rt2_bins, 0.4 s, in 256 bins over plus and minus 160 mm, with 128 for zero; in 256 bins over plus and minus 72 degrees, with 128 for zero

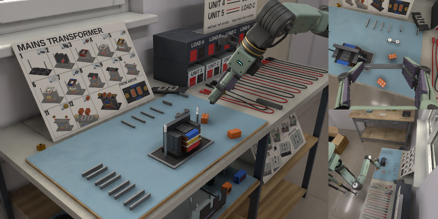R 706 145 144, 51 6 -86, 12 -99 0, 95. Base. Camera 340 949 512, 51 -74 -44, -82 -57 0

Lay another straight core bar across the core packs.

0 141 194 142 128 129 112 72 128 128 128
